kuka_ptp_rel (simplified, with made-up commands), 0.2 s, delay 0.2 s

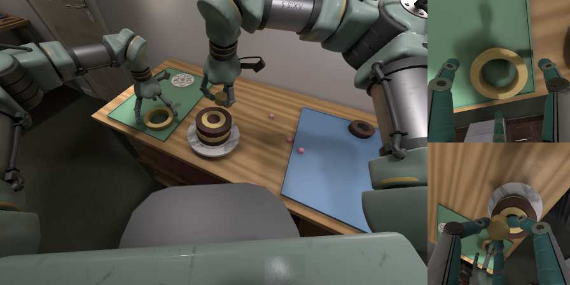R joints 105 20 -86 103 -127 117 79, 495 -47 199, 21 -3 -98, -80 57 -19, 34, tips 0 -25 145, 23 12 145, -21 12 145. L joints 97 31 -104 77 -111 97 -90, 590 206 66, 0 0 -100, -26 -96 0, 142, tips 0 82 147, 71 -41 147, -71 -41 147. Torso joints 304. Base. Camera 100 -3 509, 58 -3 -81, -5 -100 0

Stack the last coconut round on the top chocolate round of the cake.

R: PTP_REL {A1 -1.33, A2 -0.08, A3 -0.57, A4 0.80, A5 -1.03, A6 -0.77, A7 1.24}
R: GRIP(19.6)
L: PTP_REL {A1 0.06, A2 0.10, A3 0.00, A4 0.10, A5 0.00, A6 0.02, A7 -0.01}
